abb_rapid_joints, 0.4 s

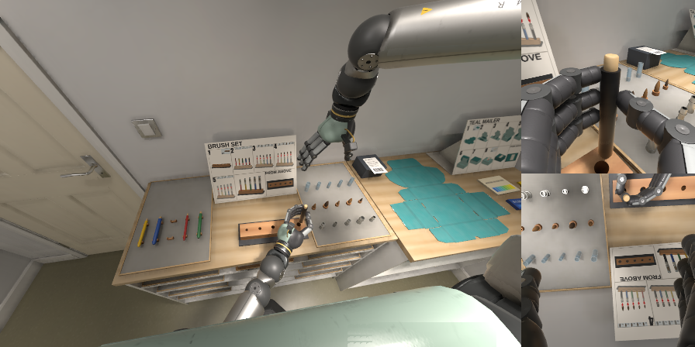R joints -39 140 45 112 -69 32 62, 494 -268 377, 0 0 -100, 0 100 0, 126, tips 0 -75 145, 23 74 147, 0 74 147, -23 74 147. L joints -16 -7 -41 93 -2 4 74, 440 -222 146, 75 -66 0, -66 -75 0, 12, tips 0 16 144, 23 -14 147, 0 -14 146, -23 -13 146. Torso joints 885. Base. Head -8 48. Camera 131 -13 750, 66 -9 -75, -14 -99 0
T_ROB_R: MoveAbsJ [-38.5,140.1,44.9,111.6,-69.3,31.7,62.1], vmax, fine, tool0;
T_ROB_R: g_MoveTo 126.1;
T_ROB_R: Set_thumb [0.0,-75.3,145.1];
T_ROB_R: Set_index [23.0,73.6,146.7];
T_ROB_R: Set_middle [0.0,73.6,146.7];
T_ROB_R: Set_ring [-23.0,73.6,146.7];
T_ROB_L: MoveAbsJ [-15.7,-6.9,-41.2,92.9,-2.2,4.2,74.3], vmax, fine, tool0;
T_ROB_L: g_MoveTo 12.3;
T_ROB_L: Set_thumb [0.0,16.1,144.3];
T_ROB_L: Set_index [23.0,-14.2,146.8];
T_ROB_L: Set_middle [0.0,-13.8,146.3];
T_ROB_L: Set_ring [-23.0,-13.2,146.2];
Set_torso [885.2];
Set_base [0.0,0.0,0.0];
Set_head [-8.0,48.1];

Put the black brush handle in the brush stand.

T_ROB_L: MoveAbsJ [-15.9,-6.5,-41.2,93.0,-2.1,4.3,73.9], vmax, fine, tool0;
T_ROB_L: g_MoveTo 0.1;
T_ROB_L: Set_thumb [0.0,2.0,138.2];
T_ROB_L: Set_index [23.0,-6.2,143.7];
T_ROB_L: Set_middle [0.0,-4.9,143.2];
T_ROB_L: Set_ring [-23.0,-4.3,142.6];
